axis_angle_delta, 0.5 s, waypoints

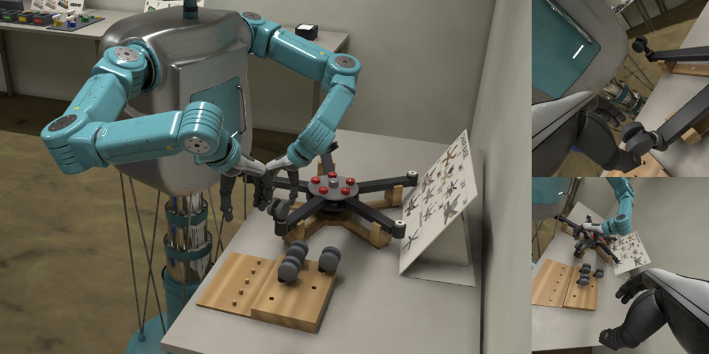R 467 -348 365, 0 0 -100, 26 97 0, 57, tips 15 11 124, 23 83 125, 7 83 125. L 316 10 182, 2 -6 -100, 100 -1 2, 56, tips 15 -11 125, 24 -82 126, 6 -83 126. Base. Camera 1053 -1147 941, -50 74 -46, 82 57 2

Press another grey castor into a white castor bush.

right position: 0.0 0.0 0.0; gripper: 5.7; thumb: 0.0 0.0 0.0; index: 0.0 0.0 0.0; middle: 0.0 0.0 0.0
left position: 4.9 -5.4 3.1; rotation: 0.02 0.06 1.00 40.6; gripper: 5.7; thumb: -0.1 0.0 0.0; index: 0.0 0.0 0.0; middle: 0.0 0.1 0.0
base: 0.0 0.0 0.0
